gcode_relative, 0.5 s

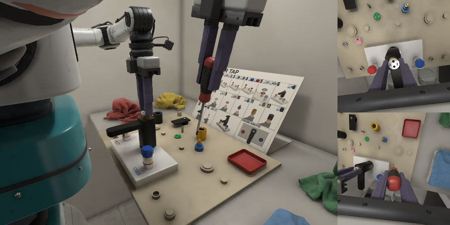R 395 -112 303, 0 21 -98, 0 -98 -21, 29. L 334 98 183, 0 0 -100, 0 -100 0, 30. Base. Camera 117 -397 382, 49 79 -36, 85 -53 -2

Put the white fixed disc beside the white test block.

T1 G91 G1 X0.0 Y0.0 Z0.0 A0.0 B0.0 C0.0 S0.3
T2 G91 G1 X-0.7 Y-0.3 Z7.7 A0.0 B0.0 C0.0 S0.0
